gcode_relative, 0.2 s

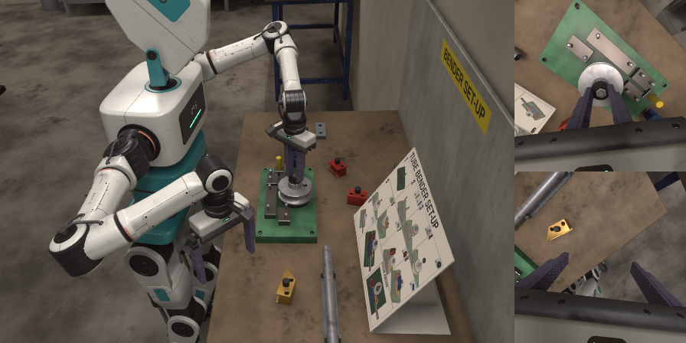R 330 -389 208, 0 0 -100, -63 -78 0, 128. L 424 58 132, 0 0 -100, -82 57 0, 31. Base. Camera 602 -1100 1038, -20 77 -60, 98 21 -6

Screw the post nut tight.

T2 G91 G1 X0.0 Y0.0 Z0.0 A0.0 B0.0 C0.0 S0.1
